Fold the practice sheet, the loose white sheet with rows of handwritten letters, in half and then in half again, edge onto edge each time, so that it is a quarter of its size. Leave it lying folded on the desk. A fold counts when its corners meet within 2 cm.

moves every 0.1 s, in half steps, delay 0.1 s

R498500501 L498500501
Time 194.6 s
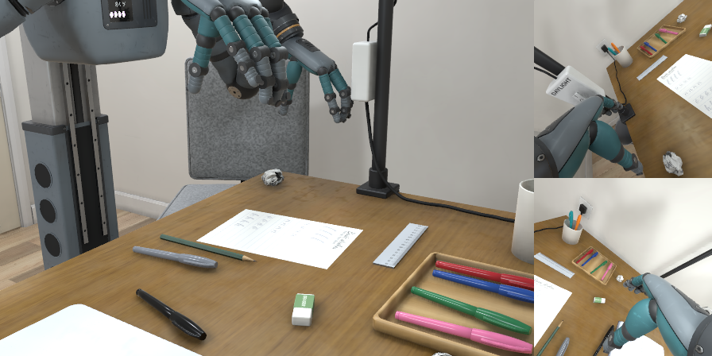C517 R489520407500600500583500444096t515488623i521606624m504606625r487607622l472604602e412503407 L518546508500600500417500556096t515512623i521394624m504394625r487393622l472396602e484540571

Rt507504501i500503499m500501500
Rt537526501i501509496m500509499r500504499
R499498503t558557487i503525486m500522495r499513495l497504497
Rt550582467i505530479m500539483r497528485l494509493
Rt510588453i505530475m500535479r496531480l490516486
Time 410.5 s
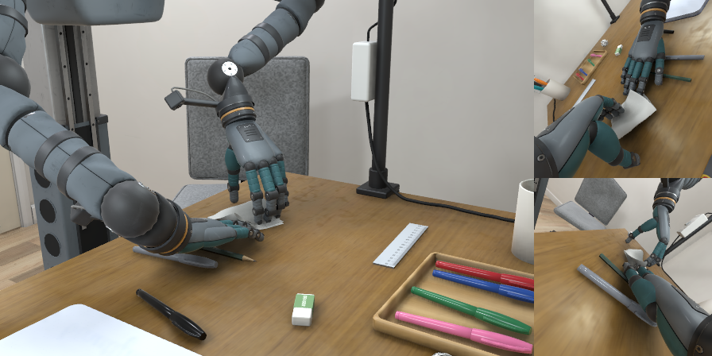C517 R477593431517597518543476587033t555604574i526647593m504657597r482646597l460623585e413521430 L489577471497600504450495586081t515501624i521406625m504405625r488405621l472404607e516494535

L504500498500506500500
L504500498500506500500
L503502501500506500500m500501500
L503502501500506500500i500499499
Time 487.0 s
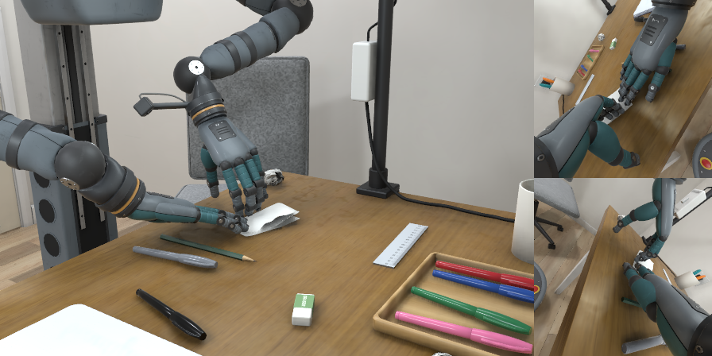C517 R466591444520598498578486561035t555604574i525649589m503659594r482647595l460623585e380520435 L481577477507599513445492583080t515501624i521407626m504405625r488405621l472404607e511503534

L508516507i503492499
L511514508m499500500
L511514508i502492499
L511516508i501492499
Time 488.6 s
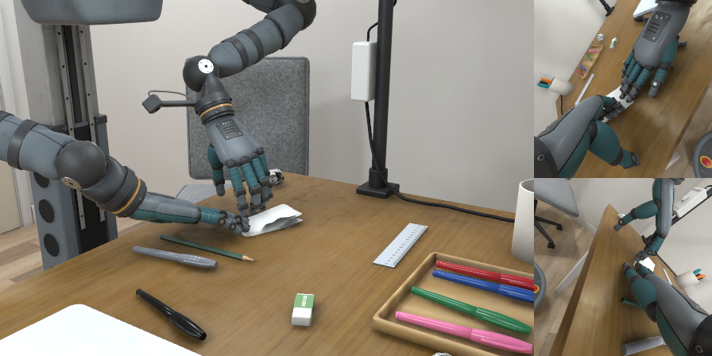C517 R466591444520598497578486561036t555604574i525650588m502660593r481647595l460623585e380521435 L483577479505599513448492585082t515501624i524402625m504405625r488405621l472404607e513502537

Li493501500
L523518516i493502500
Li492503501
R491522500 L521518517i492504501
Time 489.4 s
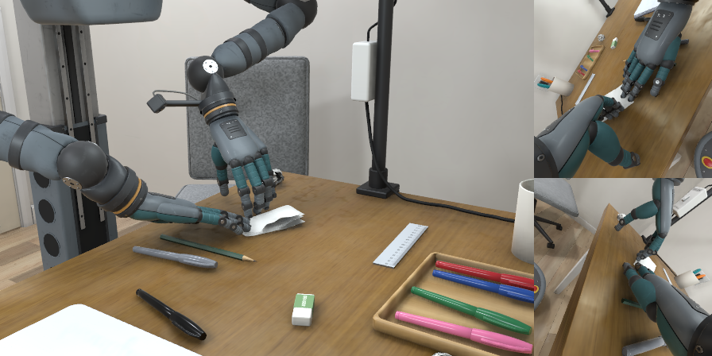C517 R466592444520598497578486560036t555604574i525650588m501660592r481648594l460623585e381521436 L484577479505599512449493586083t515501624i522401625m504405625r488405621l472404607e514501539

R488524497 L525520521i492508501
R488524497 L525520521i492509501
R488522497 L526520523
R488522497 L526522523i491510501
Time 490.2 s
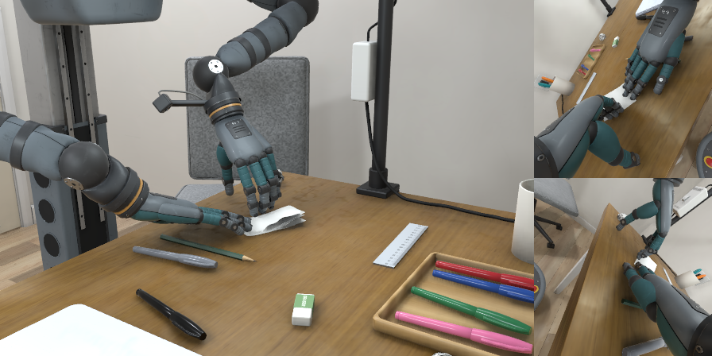C517 R467592444520598497578486561037t555604574i525651587m502661591r481649593l460623585e381521436 L487577480506599511449493586081t515501624i519405625m504405625r488405621l472404607e514500541

L516520521i496509500
hold
Li498506501m501500500
Li499505501
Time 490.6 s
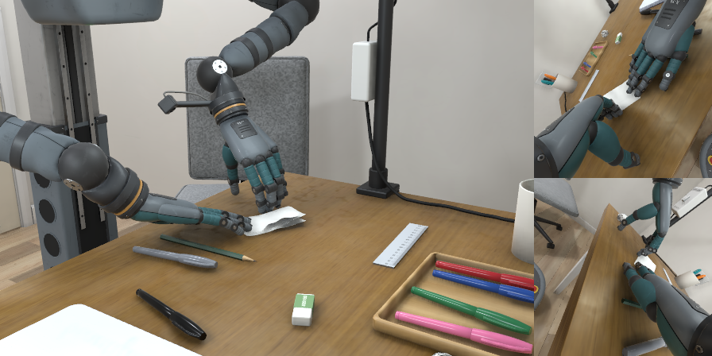C517 R467592444520598497578486561037t555604574i525651587m502661591r481649593l460623585e381521436 L489577482507599512447493585079t515501624i515408625m503406625r488405621l472404607e514500542

Li500504501
Li501504501
L503510512i501503501
L500500509i502503501
L498492505i502503500
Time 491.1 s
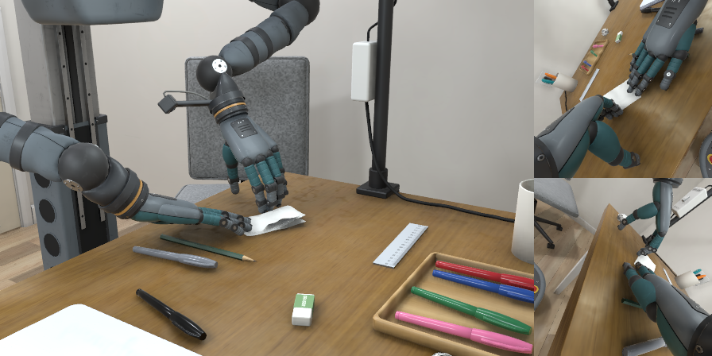C517 R467592444520598497578486561037t555604574i525651587m502661591r481649593l460623585e381521436 L489577482507599513446493584080t515501624i516407626m504406625r488405621l472404607e515500542

L496484500
L493484494503502501500i503498500
L490490493500506500500i503496500
L489492492500510500500i502496500
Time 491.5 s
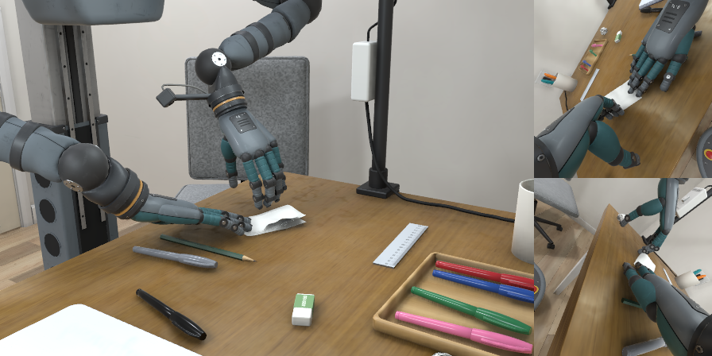C517 R467592444520598497578485561037t555604574i525651587m502661591r481649593l460623585e381521436 L488575482506599516447489584079t515501624i519409626m504406625r488405621l472404607e515499541

L487492491500510500500
L488492493500510500500
L490492493500508500500
L494494496500504500500
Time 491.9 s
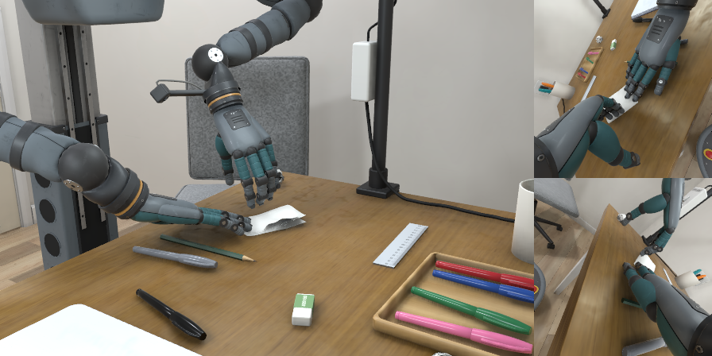C517 R467592444520598497578486561037t555604574i525651587m502661591r481649593l460623585e381521436 L486573480507599516453489588080t515501624i521406626m504406625r488405621l472404607e515498539

L497498499500502500500
hold
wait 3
L499502498
R486522498 L499506494
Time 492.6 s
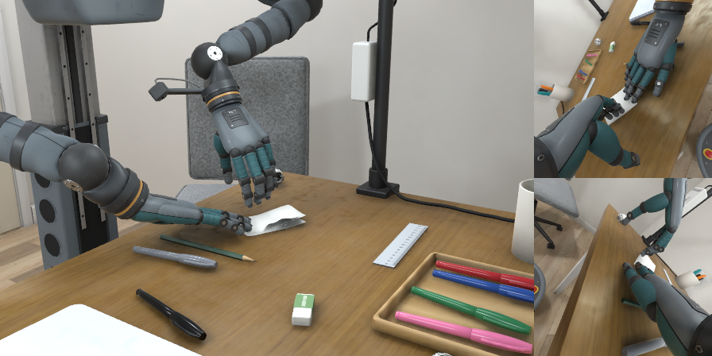C517 R467592444520598497578486561037t555604574i525651587m502661591r481649593l460623585e381521436 L486572479507599516455489588080t515501624i521406626m504406625r488405621l472404607e515498539

L500508491500502500500
L501508493
L498510496e498500492
L496512497
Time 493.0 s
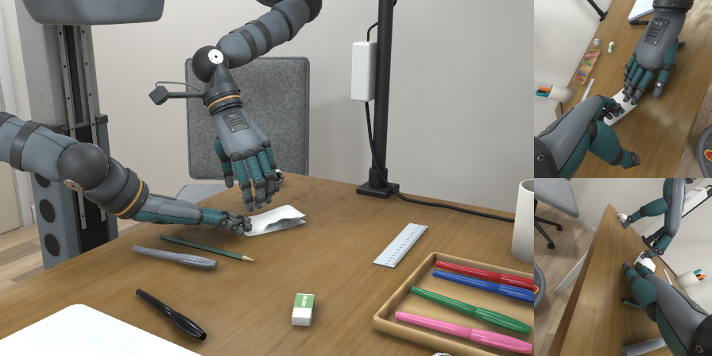C517 R467592444520598497578486561037t555604574i525651587m502661591r481649593l460623585e381521436 L486574478507598516455489589080t515501624i521406626m504406625r488405621l472404607e515498538

L499512498
L498512501
L498510501
L498508501
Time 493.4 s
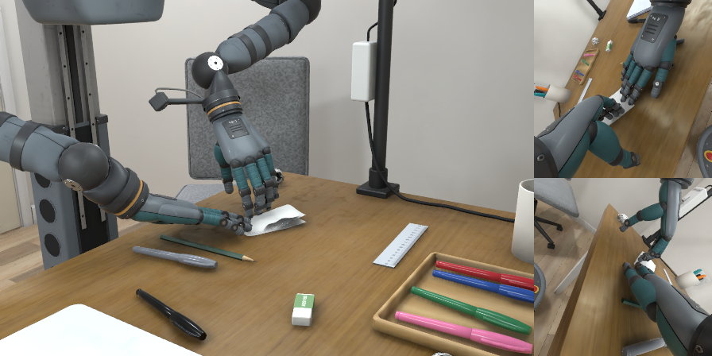C517 R467592444520598497578486561037t555604574i525651587m502661591r481649593l460623585e381521436 L486576477507598516455489589080t515501624i521406626m504406625r488405621l472404607e514499537

L499508503i501499500
hold
Li502498499
hold
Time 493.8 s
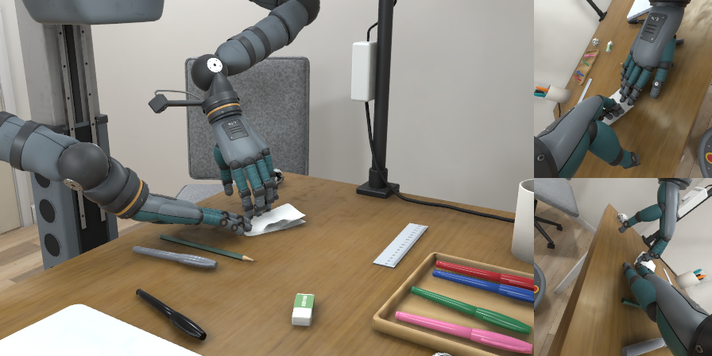C517 R467592444520598497578486561037t555604574i525651587m502661591r481649593l460623585e381521436 L486577477508599515455490589080t515501624i520407626m504406625r488405621l472404607e514500537

L499508503
L497512504i502497500
L496516506505500502500
L496516506
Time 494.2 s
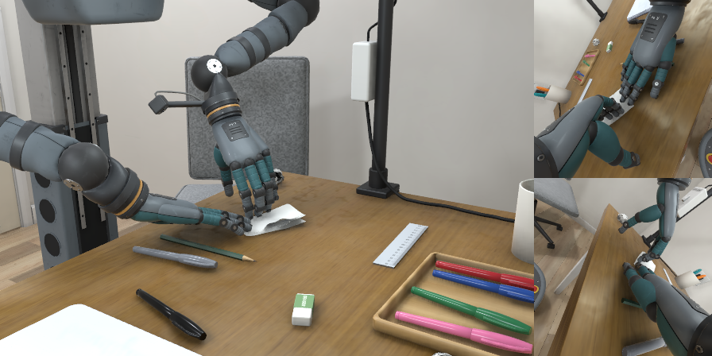C517 R467592444520598497578486561037t555604574i525651587m502661591r481649593l460623585e381521436 L486577477508599514455491589080t515501624i520407625m504406625r488405621l472404607e514500537

Lm499500500
Li503496500
L498514505
hold
L498514505i504496501
hold
Li504495500m501500500
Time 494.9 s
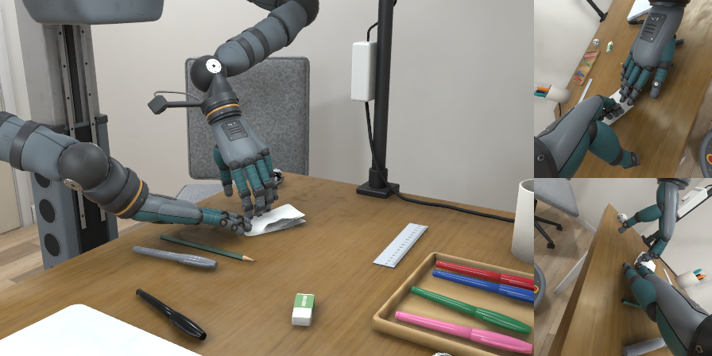C517 R467592444520598497578486561037t555604574i525651587m502661591r481649593l460623585e381521436 L486577477508599514455491589080t515501624i520407626m503406625r488405621l472404607e514500537

Li505495499
hold
L501514506i505494499
L502514508
L503512507
L504512509
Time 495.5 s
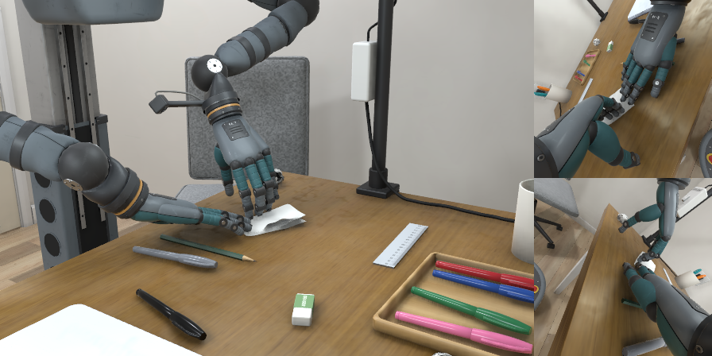C517 R467592444520598497578486561037t555604574i525651587m502661591r481649593l460623585e381521436 L486577477508599514455491589080t515501624i522406625m504406625r488405621l472404607e514500537

L504514509i502495500
L506514508
L508514507i500496499
L509514509507500501500i499496499
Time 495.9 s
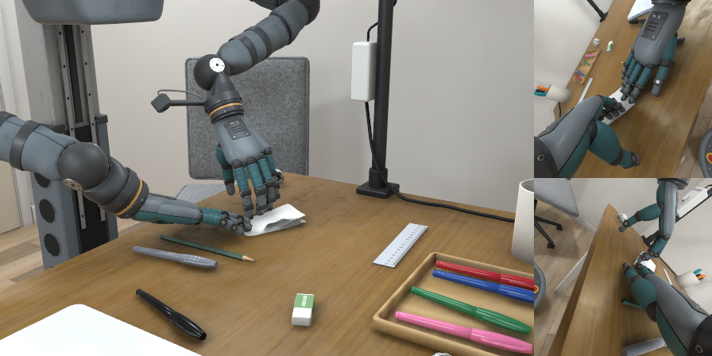C517 R467592444520598497578486561037t555604574i525651587m502661591r481649593l460623585e381521436 L487577478508599514456491589081t515501624i524405626m504406625r488405621l472404607e514499539

L509514509
L511512510i498497499
L513514509i497498500
L516514510i496499500
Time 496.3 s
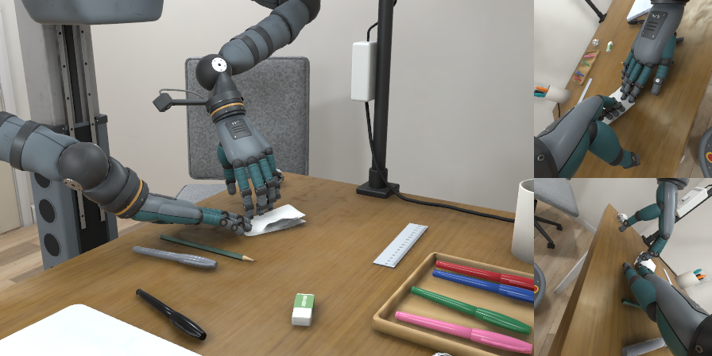C517 R467592444520598497578486561037t555604574i525651587m502661591r481649593l460623585e381521436 L487577478507599513457491590082t515501624i524404625m504406625r488405621l472404607e515499540

L517514512i495499500
L517514512i494500500
L519514513
L519514513i493502500m499500500
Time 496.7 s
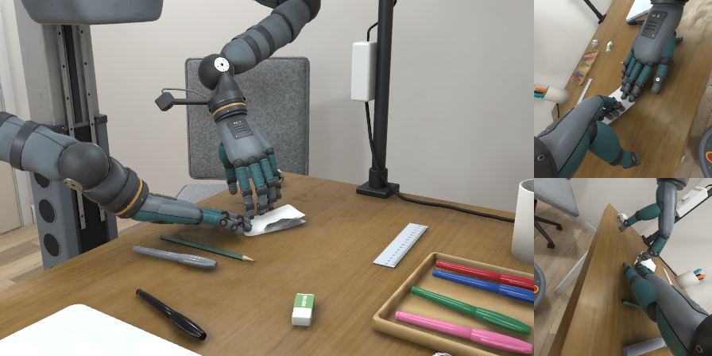C517 R467592444520598497578486561037t555604574i525651587m502661591r481649593l460623585e381521436 L487577479507599513458491590082t515501624i524403625m505406625r488405621l472404607e515499540

L521514512
L519514513i493503500
L520514515i494504500m500499500
L522516514i494505500
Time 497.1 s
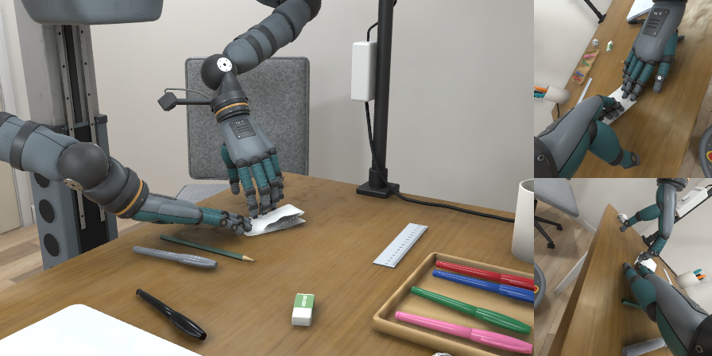C517 R467592444520598497578486561037t555604574i525651587m502661591r481649593l460623585e381521436 L488577479507599513458491590082t515501624i522402625m504406625r488405621l472404607e515498541

L523516516
L524516518i493506501m500499501
L524516518i493507501
L526516517i493508501
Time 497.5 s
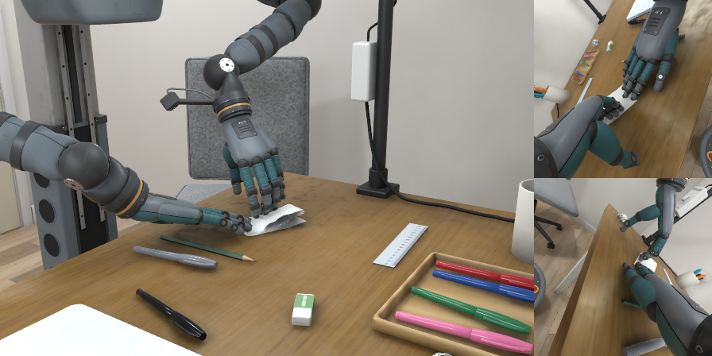C517 R467592444520598497578486561037t555604574i525651587m502661591r481649593l460623585e381521436 L489577479507599513459491591082t515501624i522402624m504406625r488405621l472404607e516498542

L526516517
L521516517i496508501m498499500
L522516518
L522516518i497507501m497499500
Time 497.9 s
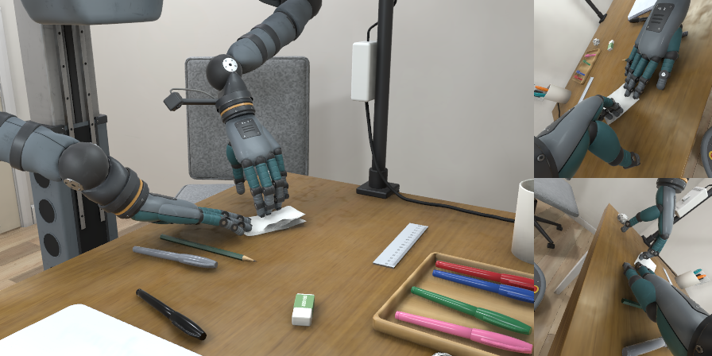C517 R467592444520598497578486561037t555604574i525651587m502661591r481649593l460623585e381521436 L490577480507599513459491591081t515501624i518404625m506406625r488405621l472404607e516497543

L522518518i497508501
L525518519
L525518519
L525518519i495509501
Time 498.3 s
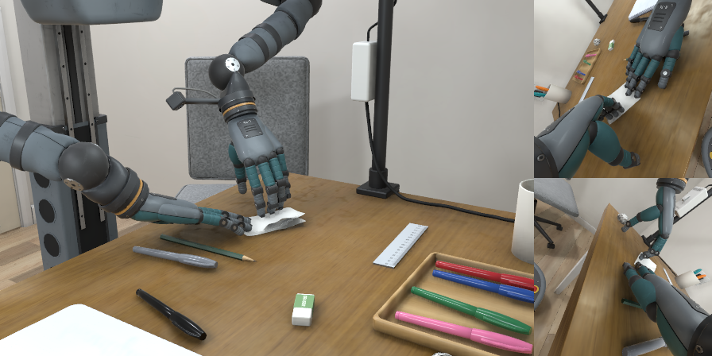C517 R467592444520598497578486561037t555604574i525651587m502661591r481649593l460623585e381521436 L491577480507599512459492591081t515501624i522404625m503405625r488405621l472404607e516497544

L525518521i494509501
L525518521
L525518519i493509500m501500500
L525518519i492510500
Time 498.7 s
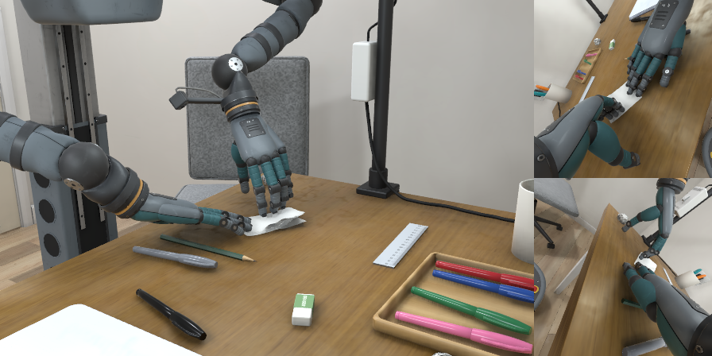C517 R467592444520598497578486561037t555604574i525651587m502661591r481649593l460623585e381521436 L492577481507599512459492591082t515501624i523404625m503405625r488405621l472404607e516497545

hold
hold
Li495508501
L517518518
hold
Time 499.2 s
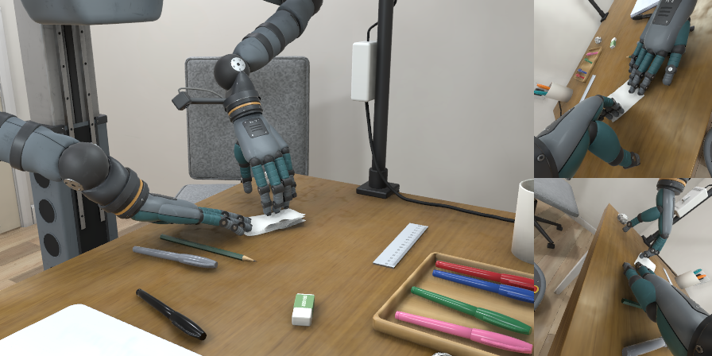C517 R467592444520598497578486561037t555604574i525651587m502661591r481649593l460623585e381521436 L494577481507599512459492591080t515501624i520406625m504406625r488405621l472404607e517496546

L520518519
Li496508501
L523518520
L523518520i495507501
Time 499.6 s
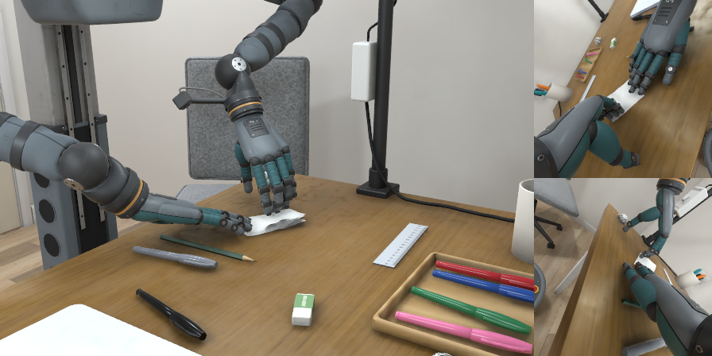C517 R467592444520598497578486561037t555604574i525651587m502661591r481649593l460623585e381521436 L494577481507599512459492591080t515501624i521406626m504405625r488405621l472404607e517496546

L523518520i495507500
L523518520
L525518521i494508500
hold
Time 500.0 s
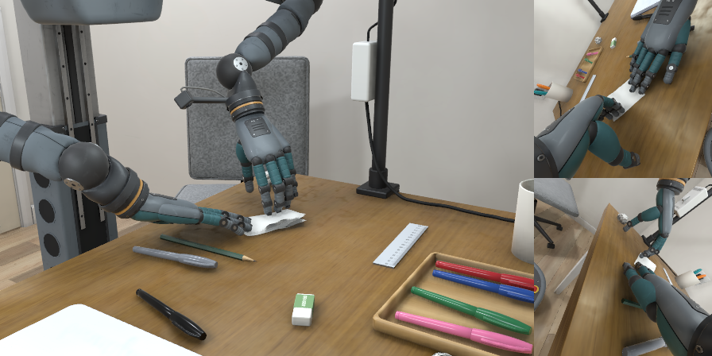C517 R467592444520598497578486561037t555604574i525651587m502661591r481649593l460623585e381521436 L495577482507599512459492591081t515501624i522406625m504405625r488405621l472404607e517496547

L522518518
L523518520
L523518520i494507500
L525518519
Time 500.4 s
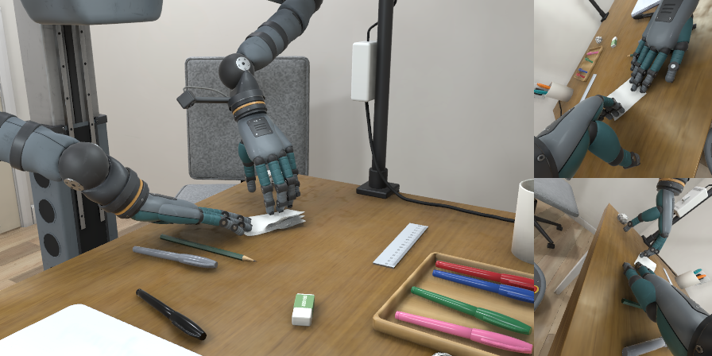C517 R467592444520598497578486561037t555604574i525651587m502661591r481649593l460623585e381521436 L495577482507599512459492591080t515501624i522406625m504405625r488405621l472404607e517495548

L520516519
L519516517i495505501
L520518519
Li495505501
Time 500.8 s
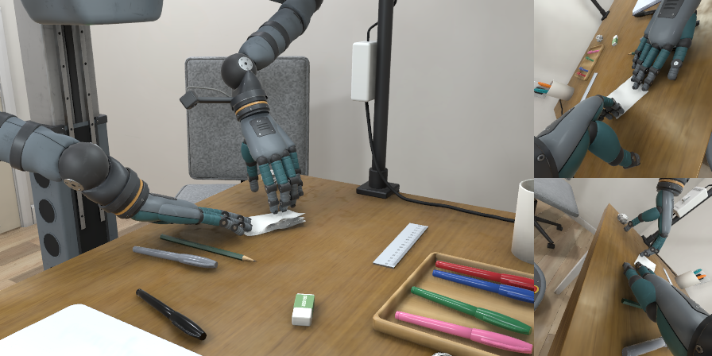C517 R467592444520598497578486561037t555604574i525651587m502661591r481649593l460623585e381521436 L497577483507599512459492591080t515501624i520407625m504405625r488405621l472404607e517495548

L523518520m500501500
L525518519i495505500
R488524497 L525518519
L525518519
